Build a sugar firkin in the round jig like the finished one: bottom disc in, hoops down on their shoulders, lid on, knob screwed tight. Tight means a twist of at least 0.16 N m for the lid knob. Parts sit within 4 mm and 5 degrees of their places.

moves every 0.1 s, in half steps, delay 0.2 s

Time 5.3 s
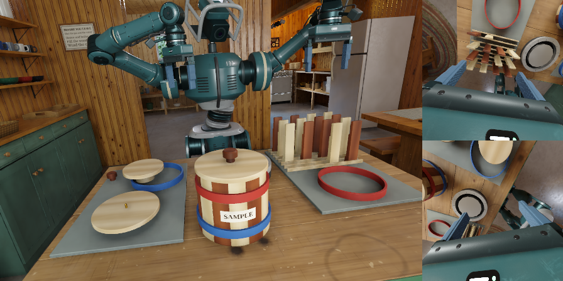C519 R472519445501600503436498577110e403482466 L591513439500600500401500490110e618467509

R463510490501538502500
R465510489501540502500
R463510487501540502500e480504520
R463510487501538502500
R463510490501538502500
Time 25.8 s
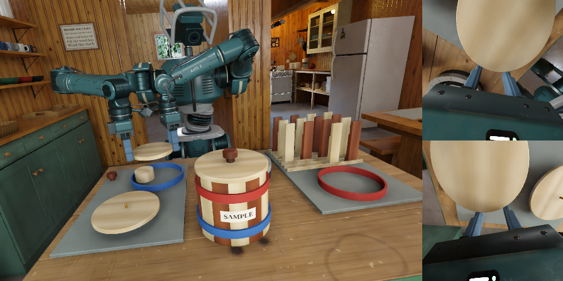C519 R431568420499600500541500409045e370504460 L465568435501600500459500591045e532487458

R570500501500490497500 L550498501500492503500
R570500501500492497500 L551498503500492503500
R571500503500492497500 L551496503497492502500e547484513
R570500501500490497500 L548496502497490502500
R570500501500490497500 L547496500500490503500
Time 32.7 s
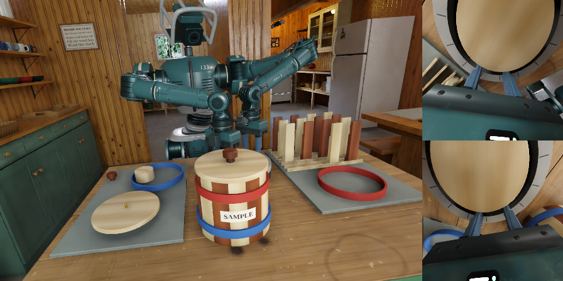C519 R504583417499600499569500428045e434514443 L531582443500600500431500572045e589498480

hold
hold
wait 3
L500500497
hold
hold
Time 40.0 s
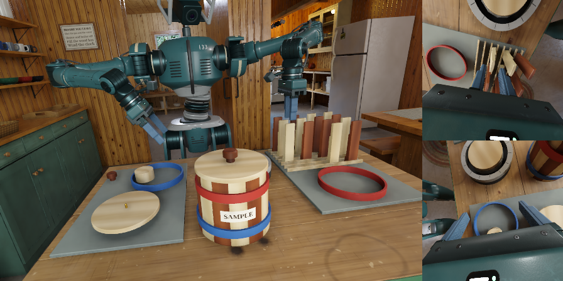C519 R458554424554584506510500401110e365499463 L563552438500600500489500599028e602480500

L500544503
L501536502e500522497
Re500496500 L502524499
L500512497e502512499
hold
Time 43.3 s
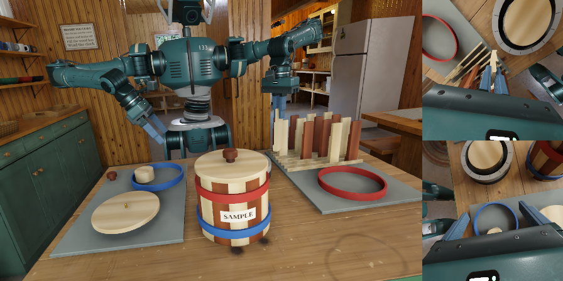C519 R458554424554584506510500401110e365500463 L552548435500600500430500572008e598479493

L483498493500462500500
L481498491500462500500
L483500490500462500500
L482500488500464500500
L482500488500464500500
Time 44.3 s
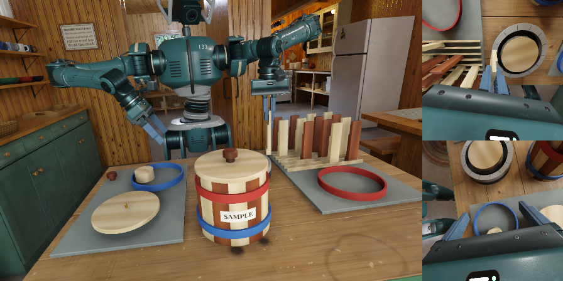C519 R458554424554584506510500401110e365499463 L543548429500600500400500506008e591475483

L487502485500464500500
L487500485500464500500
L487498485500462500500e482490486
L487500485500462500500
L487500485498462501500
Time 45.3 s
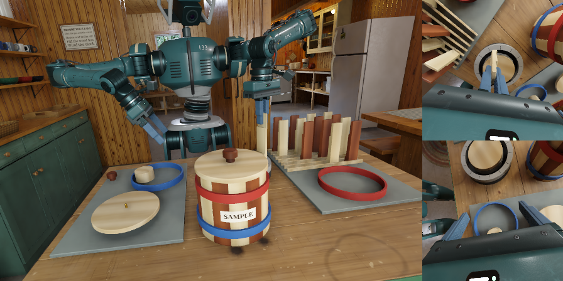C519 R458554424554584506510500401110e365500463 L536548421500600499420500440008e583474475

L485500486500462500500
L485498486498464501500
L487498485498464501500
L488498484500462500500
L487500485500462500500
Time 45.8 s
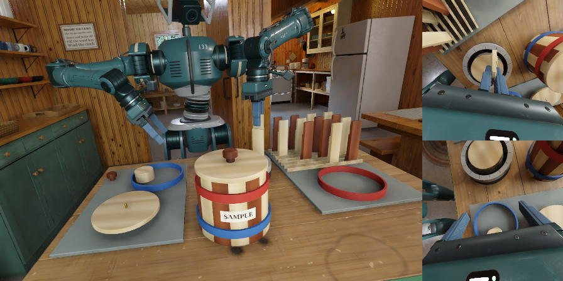C519 R458554424554584506510500401110e365499463 L532548418500600499443499418008e579473473

L487500485500462500500e480492490
L488500487500464500500
L487498485500464500500
L484500484498462501500
L482502486498462501500
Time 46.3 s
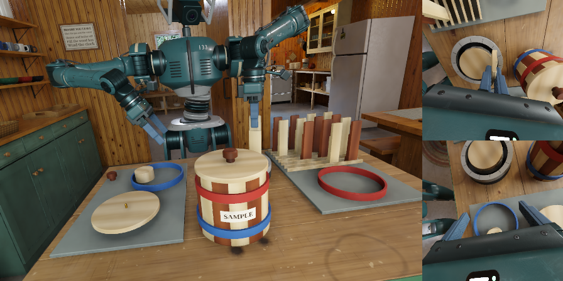C519 R458554424554584506510500401110e365499463 L529548414500600499475499403008e574472469

L480502490500464500500
L475504496500474500500
L469508505500486500500e479494491
L475514506500494500500
L484516504
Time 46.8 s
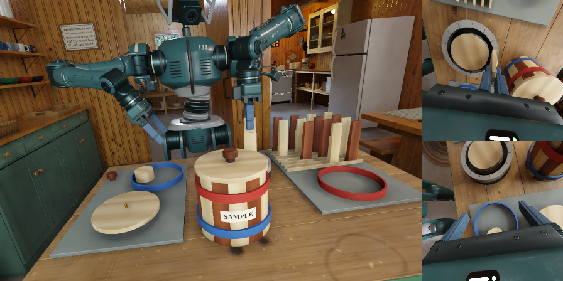C519 R458554424554584506510500401110e365499463 L523548411500600499507499400008e569472466

L494516502
L500514500
hold
hold
hold
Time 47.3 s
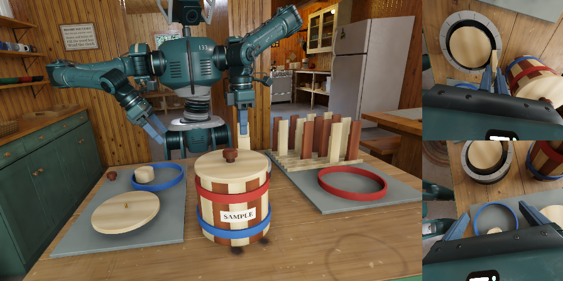C519 R458554424554584506510500401110e365500463 L520552412500600499510499400008e567472465

L500500500
L500502500
L498504501501498502500
L498504501
L500504500
L500506500
L500508500
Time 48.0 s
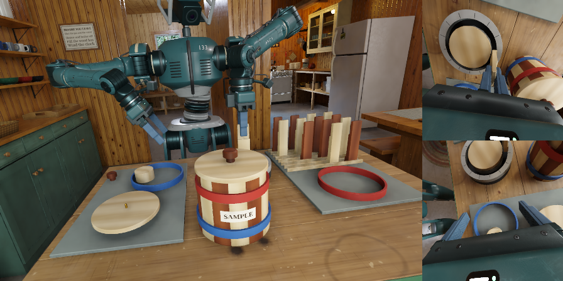C519 R458554424554584506510500401110e365500463 L519553412499600499511499401008e567473464

L498508501
L500508500
L500508500
L500510500
L500512500
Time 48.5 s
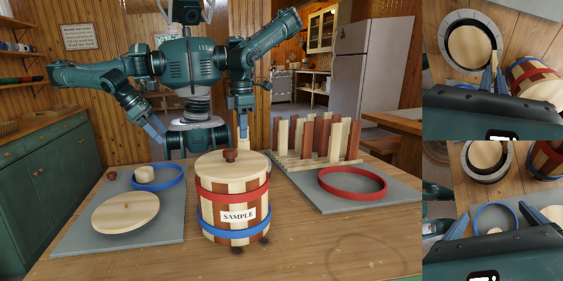C519 R458554424554584506510500401110e365500463 L519555412499600499511499401008e567474464

L500512500
L502512499
L502512499
L500510500
L500506500
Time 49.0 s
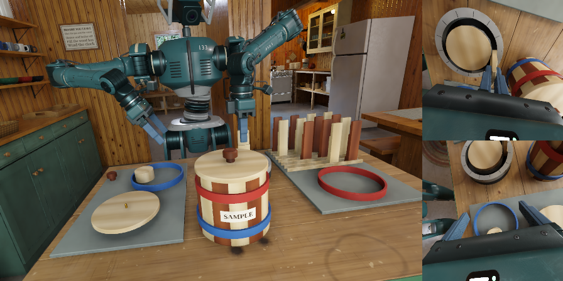C519 R458554424554584506510500401110e365500463 L520558412499600500511500401008e567476463

L500508500
hold
hold
L500508500501500502520
hold
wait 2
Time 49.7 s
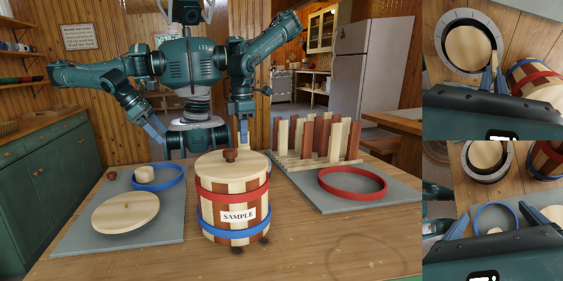C519 R458554424554584506510500401110e365500463 L520559412500600500511500401009e566476463

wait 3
L500500500
hold
hold
L500494500
L498488501
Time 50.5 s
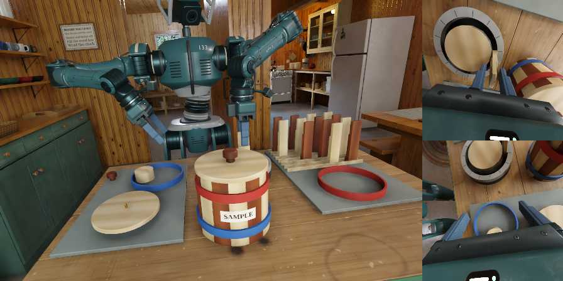C519 R458554424554584506510500401110e365500463 L520560412499600500511500401028e567477463

L498480501
L500472500e499480506
L502460499
L502452499500504500500
L510458503500516500500
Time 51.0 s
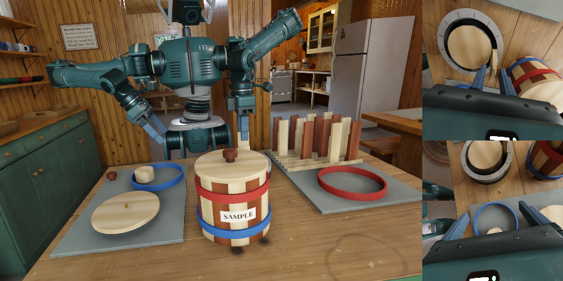C519 R458554424554584506510500401110e365499463 L520554412499600500511500401028e567474464

L521472509500530500500
L525486511500536500500
L525496511500538500500
L525502511500538500500
L528502512500538500500e523500515
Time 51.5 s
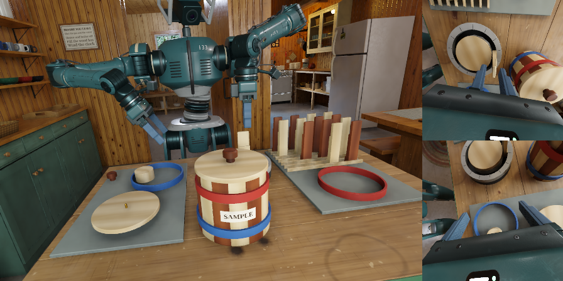C519 R458554424554584506510500401110e365499463 L524546413499600500489499401028e571471468

L528502512500540500500
L525500511500538500500
L525502511500538500500
L525502511500538500500
L527502510500538500500
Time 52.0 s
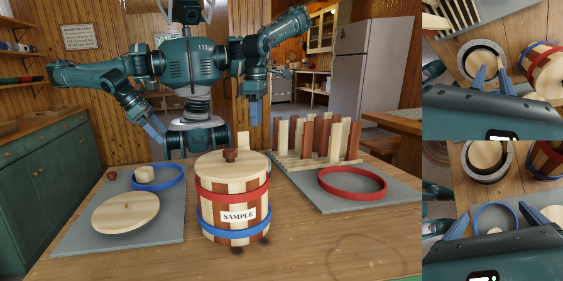C519 R458554424554584506510500401110e365499463 L531547416499600500454499411028e577472471

L525502511500538500500
L524504512500538500500e519502516
L527504513500538500500
L527502513500538500500
L527502513500538500500
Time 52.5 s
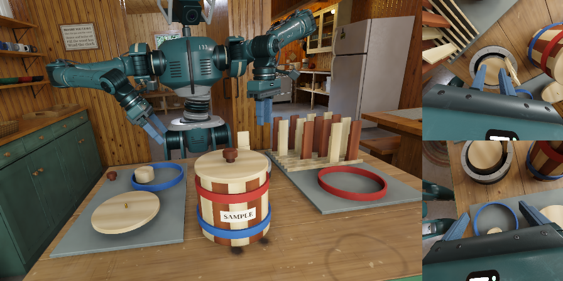C519 R458554424554584506510500401110e365499463 L538547419498600500426499433028e583474476

L527502513500538500500
L527502513499538498500
L527502513499538498500
L527502513500538500500e516502518
L525502511500538500500
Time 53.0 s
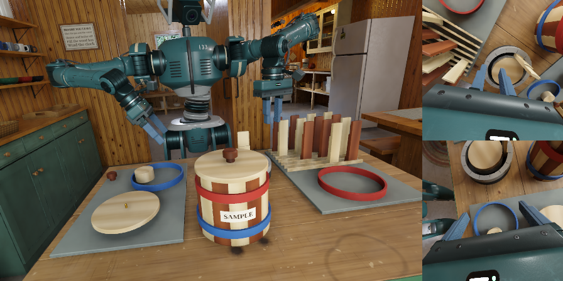C519 R458554424554584506510500401110e365499463 L545548423499600500407499463028e589476481

L524500510500538500500
L525500511500538500500
L527502513500538500500
L525502511500538500500
L524502512500540500500
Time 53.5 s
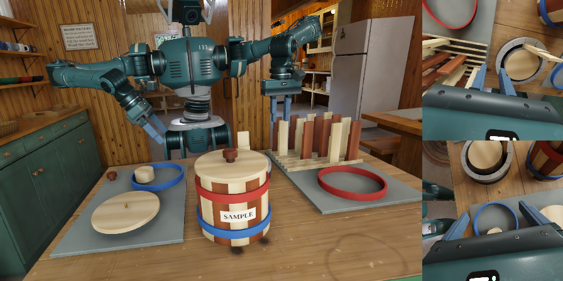C519 R458554424554584506510500401110e365499463 L552548426499600500400499498028e594477486

L525502511500538500500e513502518
L525502511500538500500
L527502510500538500500
L527504510499538498500
L525502511499538498500
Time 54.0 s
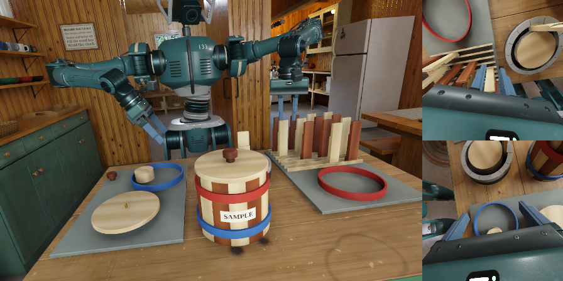C519 R458554424554584506510500401110e365499463 L558549429498600500406498534028e598479491

L525502514500538500500
L527500513500538500500
L527500513500538500500
L525502511500538500500e510500520
L525502511500538500500
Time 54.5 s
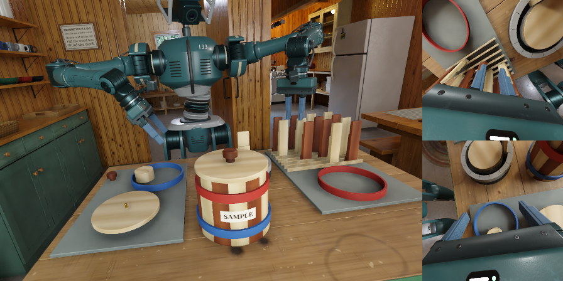C519 R458554424554584506510500401110e365499463 L566549432499600500426499567028e602482498

L525502511500538500500
L527502513500538500500
L527502513499538498500
L525502511499538498500
L524502510500538500500
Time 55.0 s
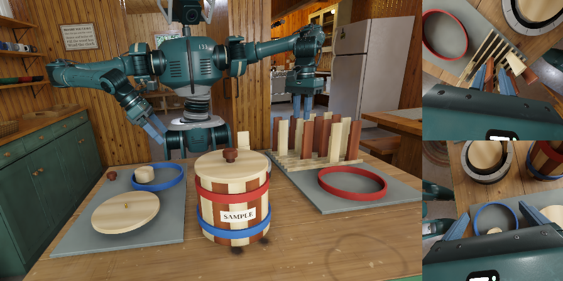C519 R458554424554584506510500401110e365499463 L572550435499600500451499587028e604483502

L524500510500536500500
L521500509500530500500
L517500510500526500500
L512500506500520500500
L508500504500512500500
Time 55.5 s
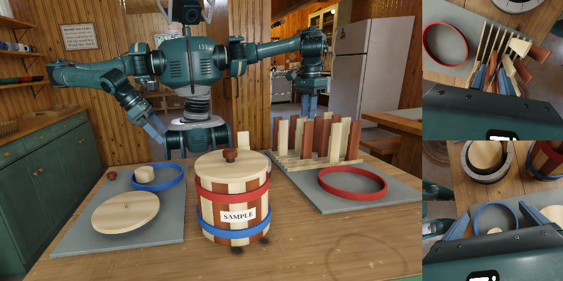C519 R458554424554584506510500401110e365499463 L578550438499600500483500599028e606486508

L504500502499506498500
hold
L500500500500500500500
hold
L500502500
L500510500
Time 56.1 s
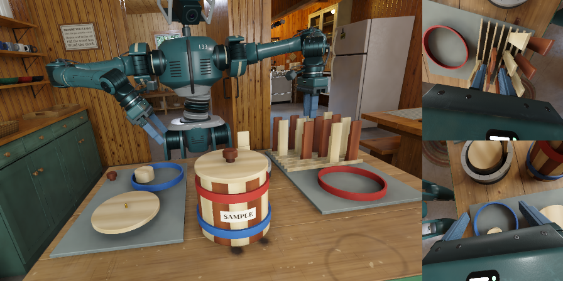C519 R458554424554584506510500401110e365499463 L580550439499600500489500599028e607486509

L500520500
L500530500
L500536500e498502494
L500540500
L500538497
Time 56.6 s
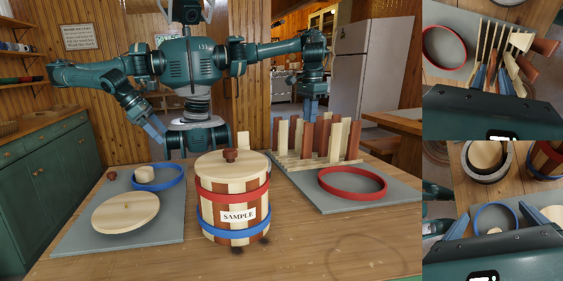C519 R458554424554584506510500401110e365499463 L580556439499600500489500599028e607487508

L500534500
L501526502
L501514502
hold
hold
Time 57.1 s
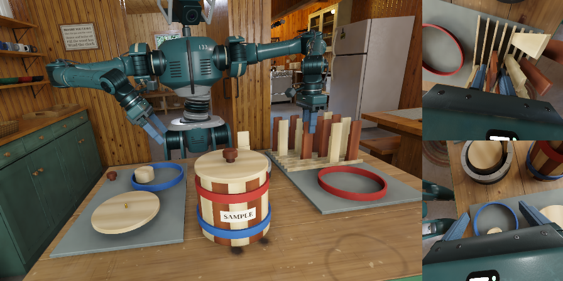C519 R458554424554584506510500401110e365499463 L580563439499600500489500599028e606488507

L500500500500500500472
hold
hold
hold
hold
hold
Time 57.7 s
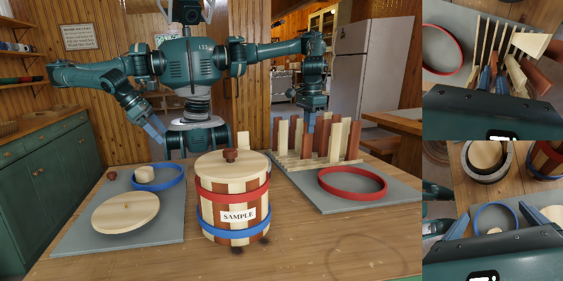C519 R458554424554584506510500401110e365499463 L580564439499600500489500599009e606489507

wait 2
L500494500
L502488499
L500482500
L500476500
L500464500
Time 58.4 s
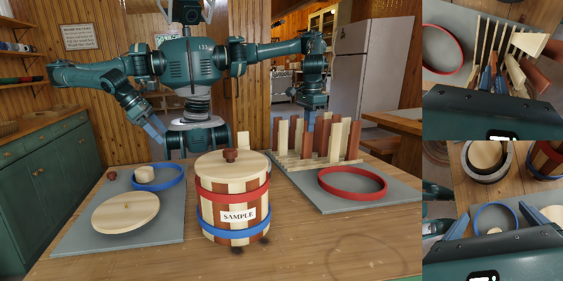C519 R458554424554584506510500401110e365499463 L580561439499600500489500599008e606488507

L497456500500498500500
L483452497500486500500
L470452497500474500500e495478489
L462468495502468499500
L458486496500464500500
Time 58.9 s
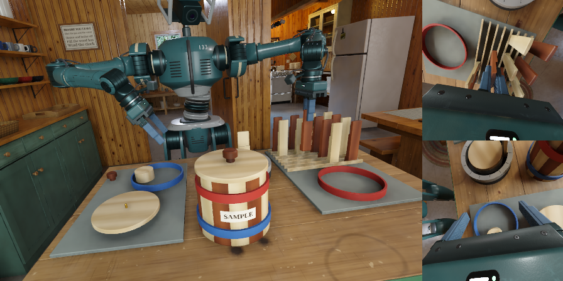C519 R458554424554584506510500401110e365499463 L578551439499600500482500598008e606487508

L455498496500462500500
L456500494501462502500
L455502493501462502500
L455500493500462500500
L455498493500462500500e484484474
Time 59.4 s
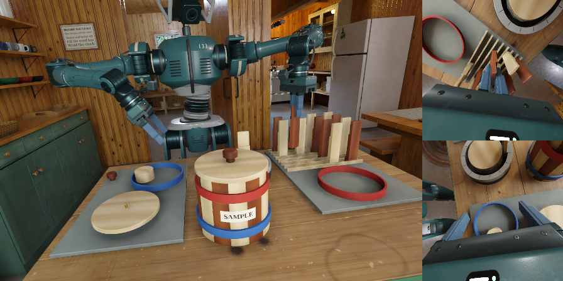C519 R458554424554584506510500401110e365499463 L566548437499600500450499587008e604483503

L458498493498460501500
L461498494500460500500
L458500493500462500500
L458502493500462500500
L458502493500462500500
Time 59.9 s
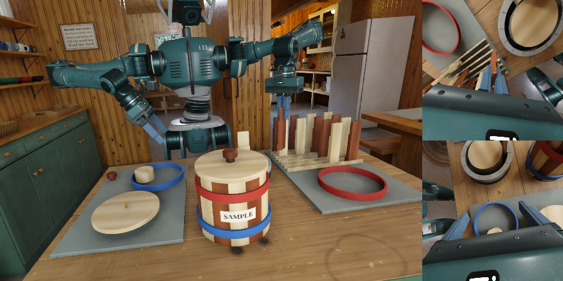C519 R458554424554584506510500401110e365500463 L554548435500600500420500561008e599480494

L458500493501462502500
L457498492498462501500e477486472
L457500492498462501500
L457500492500462500500
L456500490500462500500
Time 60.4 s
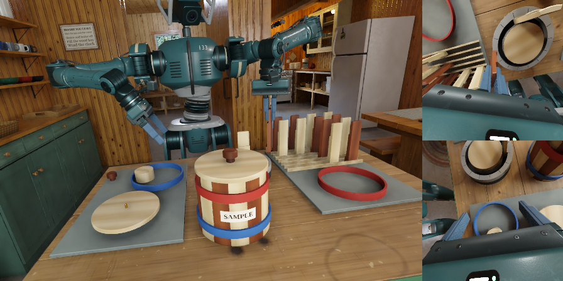C519 R458554424554584506510500401110e365500463 L544548433500600499405500533008e595478488

L457498489500462500500
L459498490500462500500
L457500492498460501500e470486472
L457500492498462501500
L459500490500462500500
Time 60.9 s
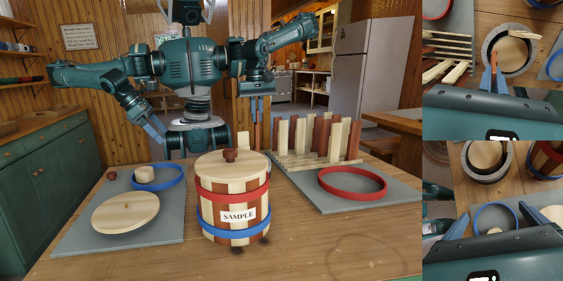C519 R458554424554584506510500401110e365499463 L531548431500600499400500494008e586474478

L460500492501462502500
L458500493501462502500
L458500493500462500500
L459500490500462500500
L457500489498462501500e462490478
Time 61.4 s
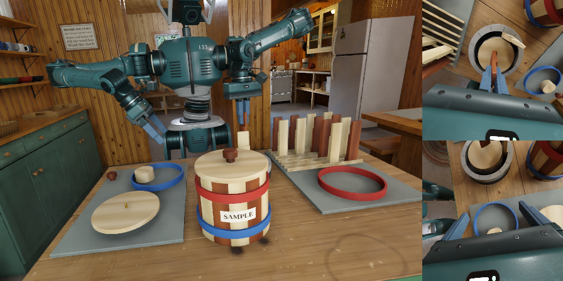C519 R458554424554584506510500401110e365499463 L521548429500600500407500462008e580473473

L457502489498462501500
L462500488500462500500
L465500486500462500500
L470500479500462500500
L476500473500462500500
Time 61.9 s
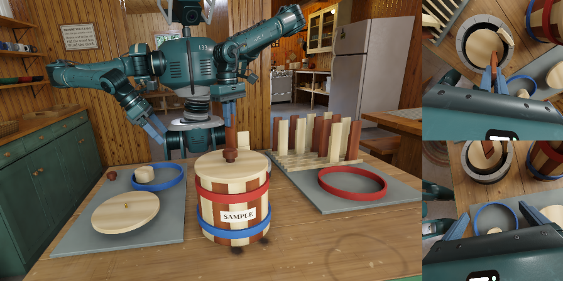C519 R458554424554584506510500401110e365500463 L510549426500600499426500432008e570471467

L482498468500462500500
L487498465498462501500e472498488
L495500462498464501500
L503502463498468501500
L517506473500480500500
